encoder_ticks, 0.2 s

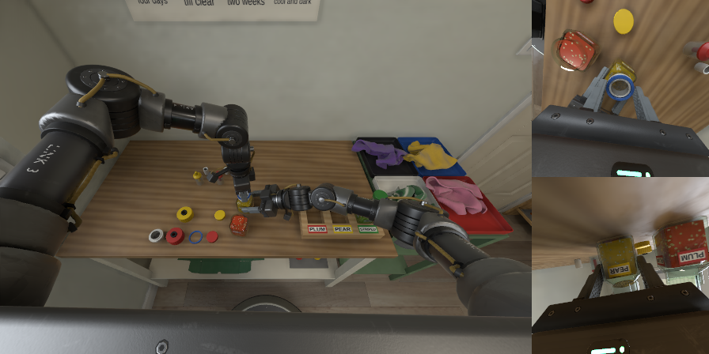R joints 47 22 -82 86 -20 0 46, 503 76 47, 17 88 -44, -98 19 0, 58. L joints 93 10 -114 94 -66 2 97, 507 88 107, 0 0 -100, 97 23 0, 47. Torso joints 793. Base. Camera 126 1 682, 62 1 -79, 2 -100 0
2585,2293,1116,3028,1822,2044,2576,58,3107,2157,749,3113,1294,2067,3150,47,793,0,0,2048

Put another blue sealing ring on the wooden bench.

2584,2293,1116,3026,1822,2046,2575,45,3126,2156,741,3123,1300,2081,3159,43,793,0,0,2048
